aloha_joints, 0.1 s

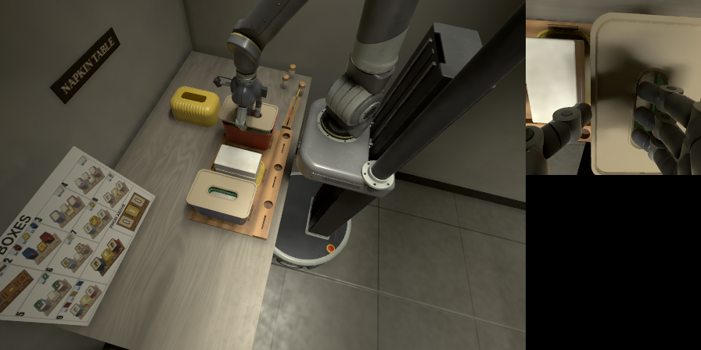R joints -47 3 -49 143 -6 40 74, 370 -4 193, 0 0 -100, 1 -100 0, 47, tips 0 -36 175, 30 34 178, 0 35 178, -30 34 178. Torso joints 778. Base. Camera 204 553 836, 7 -48 -88, -96 -26 7
[-0.826, 0.051, -0.851, 2.500, -0.112, 0.705, 1.295, 0.31, 0.000, -0.036, 0.175, 0.030, 0.034, 0.178, 0.000, 0.035, 0.178, -0.030, 0.034, 0.178, 0.778, 0.000, 0.000, 0.000]

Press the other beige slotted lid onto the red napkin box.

[-0.783, 0.099, -0.855, 2.508, -0.047, 0.662, 1.217, 0.21, 0.000, -0.026, 0.173, 0.030, 0.029, 0.177, 0.000, 0.030, 0.177, -0.030, 0.029, 0.177, 0.778, 0.000, 0.000, 0.000]
